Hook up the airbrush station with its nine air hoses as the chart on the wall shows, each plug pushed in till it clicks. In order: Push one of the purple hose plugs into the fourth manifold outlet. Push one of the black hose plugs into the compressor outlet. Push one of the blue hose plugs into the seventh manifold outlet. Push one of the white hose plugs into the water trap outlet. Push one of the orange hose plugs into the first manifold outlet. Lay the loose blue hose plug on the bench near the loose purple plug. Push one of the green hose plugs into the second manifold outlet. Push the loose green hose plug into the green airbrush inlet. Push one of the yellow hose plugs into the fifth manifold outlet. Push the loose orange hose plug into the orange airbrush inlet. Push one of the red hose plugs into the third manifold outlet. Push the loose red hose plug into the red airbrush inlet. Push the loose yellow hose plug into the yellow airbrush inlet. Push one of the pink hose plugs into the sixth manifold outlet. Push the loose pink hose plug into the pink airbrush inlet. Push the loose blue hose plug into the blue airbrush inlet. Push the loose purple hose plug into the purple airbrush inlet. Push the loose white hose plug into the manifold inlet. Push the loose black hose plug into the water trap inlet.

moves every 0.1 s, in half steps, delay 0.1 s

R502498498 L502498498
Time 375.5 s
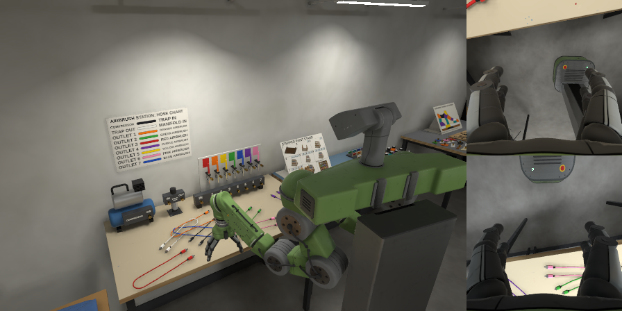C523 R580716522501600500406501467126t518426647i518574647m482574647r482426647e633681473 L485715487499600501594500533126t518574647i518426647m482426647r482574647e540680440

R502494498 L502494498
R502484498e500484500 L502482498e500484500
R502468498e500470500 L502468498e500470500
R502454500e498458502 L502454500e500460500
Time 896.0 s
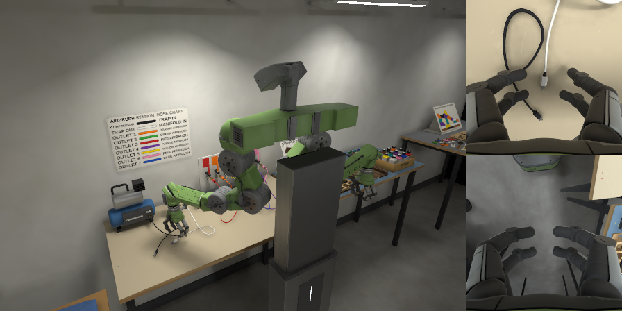C523 R664699565500600499458501591025t518479631i518521630m482521631r482479631e596663543 L420735544501600502582501443059t518543645i518468633m482468633r482532633e485660503

Lt500489487i500509499m500506499r500491499
Lt500490491i500505500m500505500r500495500
Lt500492494i500505500m500505500r500495500
Lt500493498
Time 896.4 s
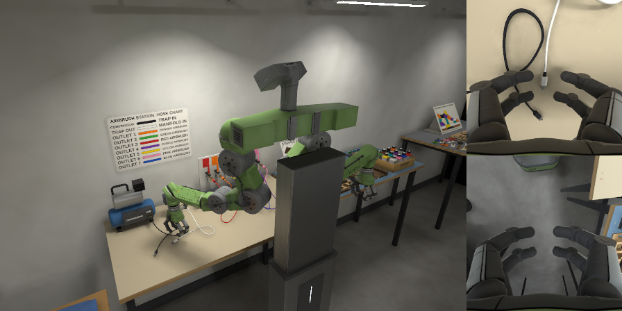C523 R664699565500600499458501591025t518479631i518521630m482521631r482479631e596663543 L420735544501600502582501443037t518530632i518477631m482476631r482523631e485660503

Lt500493499
Lt500497499i500502499m500502499r500498499
Lt500494498i500508497m500508497r500492497
Lt500497500i500500501m500500501r500500501
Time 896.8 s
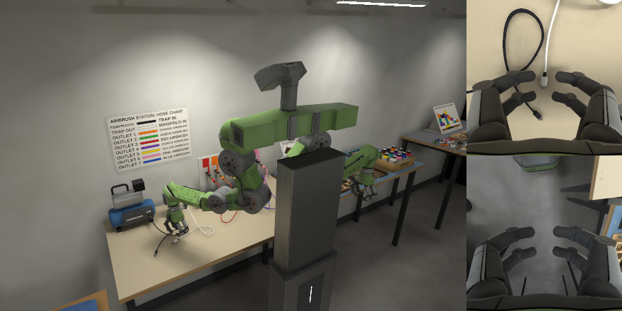C523 R664699565500600499458501591025t518479631i518521630m482521631r482479631e596663543 L420735544501600502582501443027t518523630i518480630m482480630r482520630e485660503

Lt500497500i500504499m500504499r500496499
L500502500t500500501i500496501m500496501r500504501
Lm500497501
L500502498
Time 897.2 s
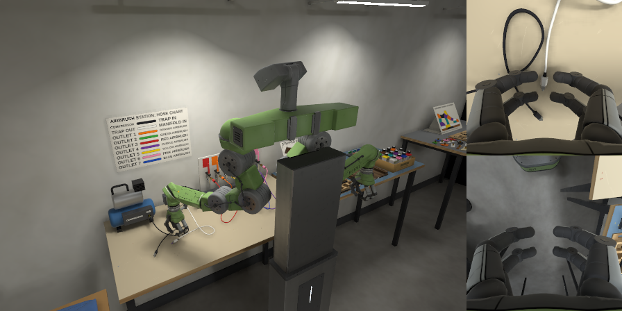C523 R664699565500600499458501591025t518479631i518521630m482521631r482479631e596663543 L420735544501600502582501443022t518520630i518482630m482482630r482518630e485660503

Li500498501r500502501
L502502498
hold
L500502500
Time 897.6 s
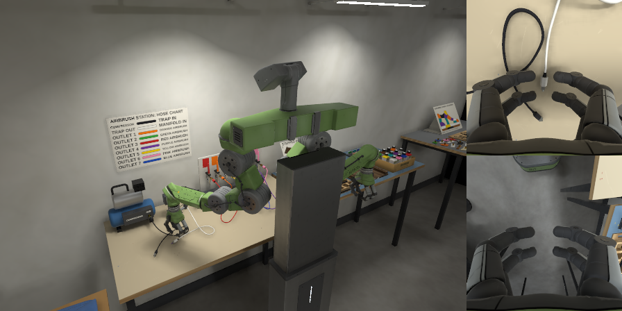C523 R664699565500600499458501591025t518479631i518521630m482521631r482479631e596663543 L420735544501600502582501443025t518520630i518479631m482480631r482521631e485661503

L500502500
L500502498
L500502498498500500500
hold
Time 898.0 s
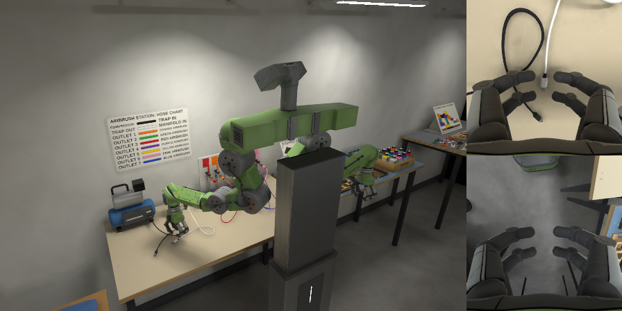C523 R664699565500600499458501591025t518479631i518521630m482521631r482479631e596663543 L420736544501600501582500443025t518520630i518479631m482480631r482521631e484661504

hold
hold
L502500498
hold
L500500500
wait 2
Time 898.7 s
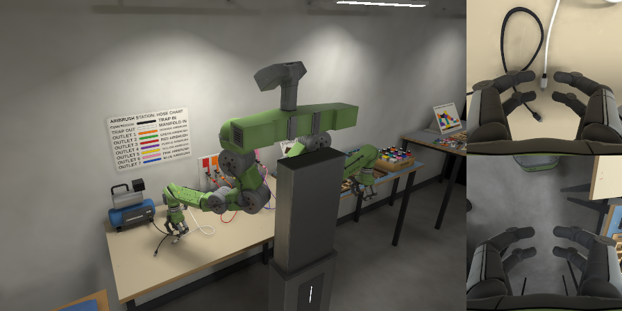C523 R664699565500600499458501591025t518479631i518521630m482521631r482479631e596663543 L420736544501600501582500443025t518520630i518479631m482480631r482521631e484661504

hold
hold
L502510496502504498500
L502520496502510498500
L500532496502512500500
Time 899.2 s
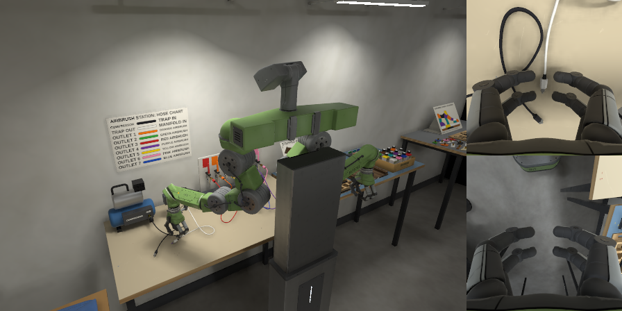C523 R664699565500600499458501591025t518479631i518521630m482521631r482479631e596663543 L420738544502600502580500440025t518520630i518479631m482480631r482521631e484662504

L500538498500510500500
L500536498500506500500
L500530498t500497501i500503500m500503500r500497500
L500520500t500494501i500505500m500505500r500495500
